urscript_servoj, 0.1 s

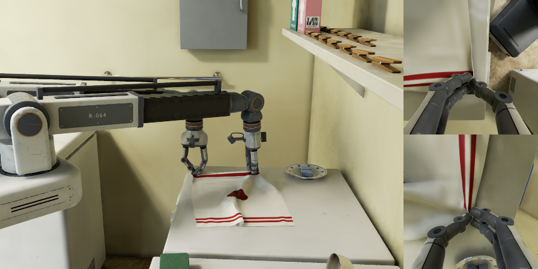R joints 11 87 271 2 -82 -63, 751 -302 32, 10 1 -100, 61 79 7, 0, tips 0 -6 146, 12 7 146, -12 5 148. L joints -31 86 227 1 -86 -18, 604 -164 27, -1 -2 -100, -66 75 -1, 0, tips 0 5 146, 12 -6 147, -12 -5 148. Torso joints 653. Camera -296 -1256 575, 62 73 -28, 76 -65 -1
servoj([0.1965, 1.5184, 0.271, 0.0311, -1.4251, -1.1049]) # right
rq_move(255) # right
set_thumb([0.000, -0.006, 0.146]) # right
set_index([0.012, 0.007, 0.146]) # right
set_middle([-0.012, 0.005, 0.148]) # right
servoj([-0.5348, 1.5093, 0.227, 0.0223, -1.5086, -0.3220]) # left
rq_move(255) # left
set_thumb([0.000, 0.005, 0.146]) # left
set_index([0.012, -0.006, 0.147]) # left
set_middle([-0.012, -0.005, 0.148]) # left
set_torso([0.653])

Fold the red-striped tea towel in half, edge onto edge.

set_thumb([0.000, 0.002, 0.142]) # right
set_index([0.012, 0.002, 0.144]) # right
set_middle([-0.012, -0.003, 0.144]) # right
servoj([-0.5364, 1.5085, 0.228, 0.0218, -1.5083, -0.3206]) # left
set_thumb([0.000, -0.004, 0.142]) # left
set_index([0.012, 0.000, 0.144]) # left
set_middle([-0.012, 0.004, 0.144]) # left
